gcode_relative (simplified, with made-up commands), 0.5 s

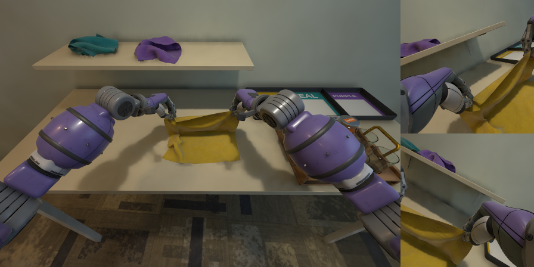R 633 -118 929, 35 20 -91, 92 8 38, 0, tips 15 44 124, 24 51 126, 6 49 125, -10 43 56. L 640 109 902, 17 -33 -93, -94 23 -25, 0, tips 17 -47 122, 24 -58 125, 7 -54 124, -10 -43 56. Base. Head 0 46. Camera 173 0 1295, 70 0 -72, 0 -100 0

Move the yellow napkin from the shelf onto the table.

T1 G91 G1 X-38.6 Y-0.6 Z-24.3 A-0.5 B-4.1 C-0.4 S0.0
T2 G91 G1 X-38.2 Y-0.1 Z-19.2 A5.6 B-0.3 C-7.7 S0.0
